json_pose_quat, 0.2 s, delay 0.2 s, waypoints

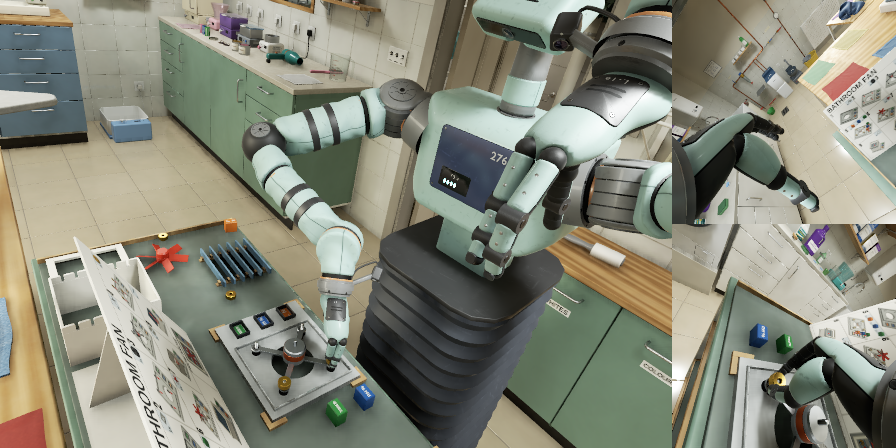R 371 -6 906, -1 0 -100, 67 74 -1, 7, tips 13 27 104, 12 54 106, 6 38 53. L 511 268 1368, 0 0 -100, -100 0 0, 81, tips 13 10 103, 18 -89 104, 3 -90 105. Base. Camera 797 367 1512, -62 -60 -51, -75 65 14
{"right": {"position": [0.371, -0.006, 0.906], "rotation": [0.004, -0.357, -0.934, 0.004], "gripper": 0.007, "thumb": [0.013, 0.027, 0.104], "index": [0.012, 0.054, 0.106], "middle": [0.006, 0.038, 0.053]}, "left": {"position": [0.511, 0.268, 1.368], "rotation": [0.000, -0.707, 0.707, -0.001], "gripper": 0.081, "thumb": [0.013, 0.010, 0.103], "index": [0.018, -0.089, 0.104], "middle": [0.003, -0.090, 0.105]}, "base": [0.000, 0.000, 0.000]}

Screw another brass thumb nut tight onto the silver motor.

{"right": {"position": [0.370, -0.006, 0.906], "rotation": [0.000, -0.616, -0.788, -0.001], "gripper": 0.000, "thumb": [0.016, 0.041, 0.099], "index": [0.016, 0.035, 0.099], "middle": [0.006, 0.037, 0.054]}, "left": {"rotation": [-0.001, -0.707, 0.707, 0.000]}}
